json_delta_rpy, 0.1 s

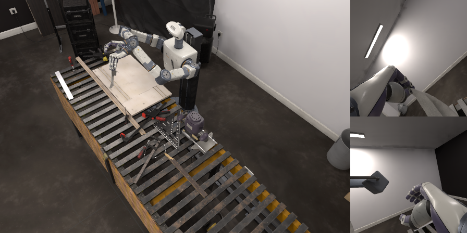R 623 -115 1249, 84 35 -42, 54 -65 54, 42, tips 16 18 125, 21 75 126, 4 75 126, -13 76 122, -27 78 109. L 706 78 1277, 58 30 -76, -79 0 -61, 0, tips 13 -45 123, 22 -50 125, 3 -49 127, -12 -47 122, -27 -48 110. Base. Camera 1240 1449 2492, -40 -49 -77, -80 60 4

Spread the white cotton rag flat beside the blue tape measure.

{"right": {"position": {"x": -0.7, "y": 6.6, "z": -5.2}, "rotation": {"roll": 1.5, "pitch": -0.8, "yaw": 0.0}}, "left": {"position": {"x": -0.6, "y": -3.6, "z": 0.8}, "rotation": {"roll": 3.1, "pitch": 2.3, "yaw": 0.6}}}
